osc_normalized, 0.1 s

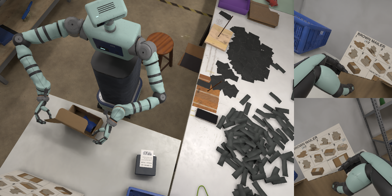R 649 -174 908, 46 84 -30, 88 -48 0, 25, tips 13 21 104, 18 57 105, 4 61 105. L 659 121 910, 57 -77 -30, -80 -60 0, 25, tips 13 -21 104, 18 -57 105, 4 -59 105. Base. Camera 819 379 1992, -42 -4 -91, -30 95 10

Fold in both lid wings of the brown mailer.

[0.000, 0.000, 0.000, 0.000, 0.000, 0.000, 0.41, 0.000, 0.000, 0.000, 0.000, 0.000, 0.000, -0.006, 0.016, 0.000, 0.000, 0.000, 0.000, 0.000, 0.000, 0.000, 0.42, 0.000, 0.018, 0.003, 0.001, -0.010, 0.000, 0.000, 0.000, 0.000, 0.000, 0.000, 0.000]
